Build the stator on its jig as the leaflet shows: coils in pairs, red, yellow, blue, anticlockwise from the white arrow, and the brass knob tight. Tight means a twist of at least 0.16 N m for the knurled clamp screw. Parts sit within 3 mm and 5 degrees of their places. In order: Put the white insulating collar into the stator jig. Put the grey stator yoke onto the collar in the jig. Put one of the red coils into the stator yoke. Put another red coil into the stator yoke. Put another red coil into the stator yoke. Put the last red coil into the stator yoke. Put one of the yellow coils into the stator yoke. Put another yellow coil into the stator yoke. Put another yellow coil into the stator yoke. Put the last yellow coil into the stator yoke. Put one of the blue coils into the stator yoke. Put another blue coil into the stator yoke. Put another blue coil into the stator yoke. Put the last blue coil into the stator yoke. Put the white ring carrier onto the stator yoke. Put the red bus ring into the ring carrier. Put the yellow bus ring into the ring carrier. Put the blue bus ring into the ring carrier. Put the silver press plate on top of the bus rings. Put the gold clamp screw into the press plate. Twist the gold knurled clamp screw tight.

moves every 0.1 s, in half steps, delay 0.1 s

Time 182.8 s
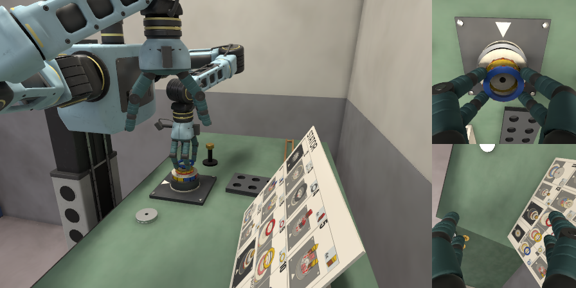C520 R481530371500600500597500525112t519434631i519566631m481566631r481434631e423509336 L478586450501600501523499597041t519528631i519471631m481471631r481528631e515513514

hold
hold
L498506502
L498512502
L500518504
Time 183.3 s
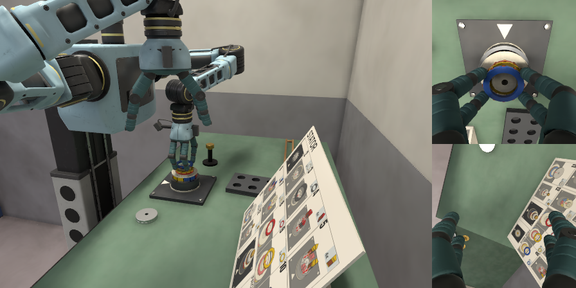C520 R481530371500600500597500525112t519434631i519566631m481566631r481434631e423509336 L477587449500600500524500597041t519528631i519471631m481471631r481528631e515514513

L500518504500500502500
hold
hold
L498502502
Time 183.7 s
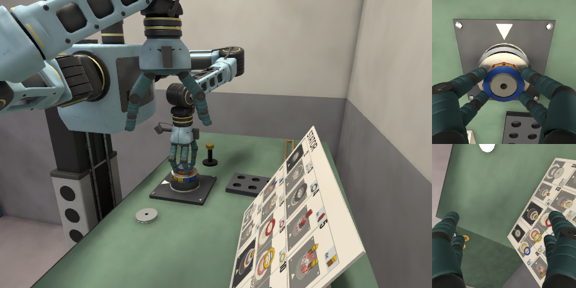C520 R481530371500600500597500525112t519434631i519566631m481566631r481434631e423509336 L477589450500600500524500597041t519528631i519471631m481471631r481528631e515515513

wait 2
Lt500496499i500506499m500507499r500494499
Lt500501500i500499500m500499500r500501500
L500498502t500502500i500498500m500498500r500502500
Lt500504500i500496500m500496500r500504500
hold
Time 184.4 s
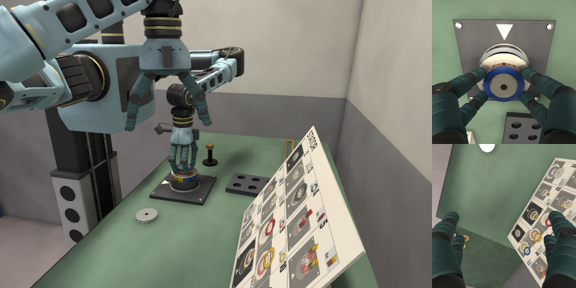C520 R481530371500600500597500525112t519434631i519566631m481566631r481434631e423509336 L477590449499600500524500597044t519529631i519469631m481470631r481530631e515515513

hold
Lt500502500r500502500
Lm500499500r500502500
L498496504m500499500
L498482504
L498466502
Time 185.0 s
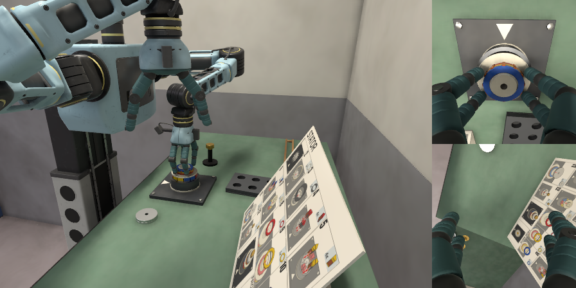C520 R481530371500600500597500525112t519434631i519566631m481566631r481434631e423509336 L477589449499600500524500597050t519533631i519467631m481467631r481533631e515515513

L498454502
L498450502
L498462502
hold
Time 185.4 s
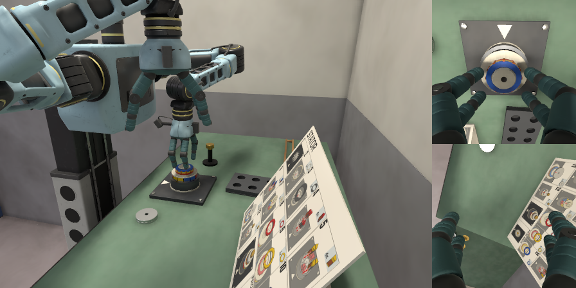C520 R481530371500600500597500525112t519434631i519566631m481566631r481434631e423509336 L477583449499600500524500597051t519533631i519467631m481467631r481534631e515513514

hold
hold
hold
hold
B495493500
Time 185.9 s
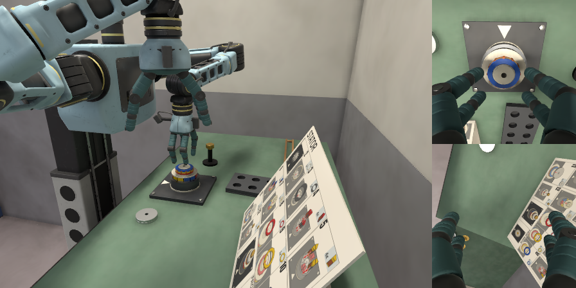C520 R481530371500600500597500525112t519434631i519566631m481566631r481434631e423509336 L477581449499600500524500597051t519533631i519467631m481467631r481534631e515511514

B486482499
L494498499500500498500 B476470499
B469462498
B466457498
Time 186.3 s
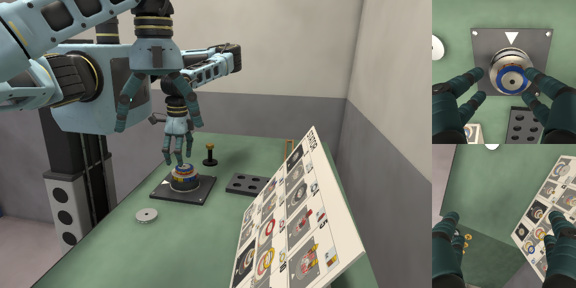C520 R475530367500600499597501525112t519434631i519566631m481566631r481434631e415509330 L471581445499600500524501597051t519533631i519467631m481467631r481534631e508511509

B466456498
B469460498
B475469499
B484480499
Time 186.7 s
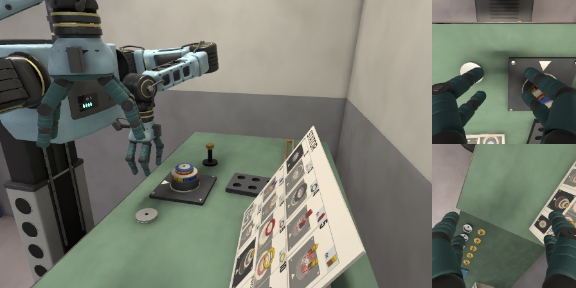C520 R454530350501600500597499524112t519434631i519566631m481566631r481434631e396509316 L451581429500600500525500597051t519533631i519467631m481467631r481534631e490511494

L503500508
hold
hold
hold
